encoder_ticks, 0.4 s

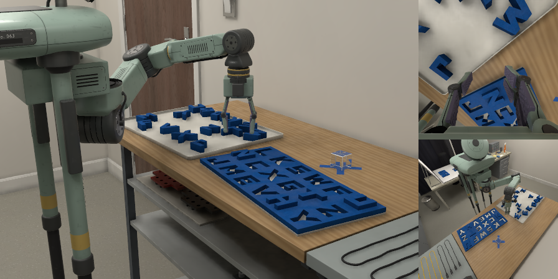R joints -52 104 70 116 67 101 -122, 622 -64 76, -1 -1 -100, 80 -59 0, 63. Torso joints 540. Base. Camera -225 -1324 517, 49 82 -30, 86 -52 -2
1456,3236,2842,3367,2815,3196,657,63,540,0,0,2048

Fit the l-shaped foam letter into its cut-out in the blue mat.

1384,3239,2875,3282,2847,3200,1187,63,541,0,0,2048
